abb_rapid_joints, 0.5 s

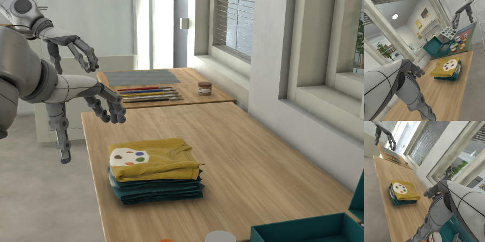R joints 42 100 -94 142 -47 -21 114, 385 -247 252, 24 20 -95, 73 61 31, 104, tips 9 -10 133, 24 109 136, 7 113 136, -11 113 132. L joints -19 95 -24 131 -62 -3 128, 388 288 242, 26 -23 -94, -71 61 -34, 104, tips 9 10 133, 25 -111 135, 6 -113 136, -12 -113 131. Torso joints 824. Base. Camera 343 -992 532, 26 91 -33, 96 -27 1
T_ROB_R: MoveAbsJ [41.8,100.4,-93.5,141.5,-47.0,-20.6,113.6], vmax, fine, tool0;
T_ROB_R: g_MoveTo 103.7;
T_ROB_R: Set_thumb [8.7,-10.4,132.9];
T_ROB_R: Set_index [24.5,109.1,135.9];
T_ROB_R: Set_middle [6.7,112.7,135.7];
T_ROB_R: Set_ring [-11.5,113.2,131.7];
T_ROB_L: MoveAbsJ [-19.0,95.3,-23.8,131.4,-62.4,-2.9,127.9], vmax, fine, tool0;
T_ROB_L: g_MoveTo 103.7;
T_ROB_L: Set_thumb [8.8,9.8,133.1];
T_ROB_L: Set_index [24.6,-111.3,135.2];
T_ROB_L: Set_middle [6.5,-112.7,135.6];
T_ROB_L: Set_ring [-11.7,-113.3,130.9];
Set_torso [824.1];
Set_base [0.0,0.0,0.0];

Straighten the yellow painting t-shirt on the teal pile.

Stop;
